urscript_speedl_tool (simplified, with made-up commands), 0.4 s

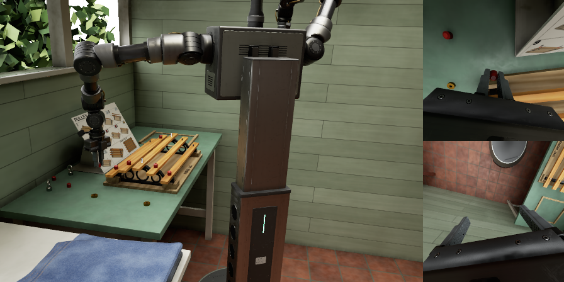R 373 79 1875, 0 100 0, -96 0 -27, 110. L -491 575 1458, -1 100 0, 53 0 85, 17. Base. Camera 642, 1 30 96, 100 -3 0

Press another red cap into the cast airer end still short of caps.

right: speedl(in_tool([0.000, 0.000, 0.000, 0.00, 0.00, 0.00]), a=5)
right: rq_move(0)
left: speedl(in_tool([-0.087, 0.248, -0.087, 0.00, 0.01, 0.12]), a=5)
left: rq_move(255)
set_base([0.000, 0.000, 0.000])
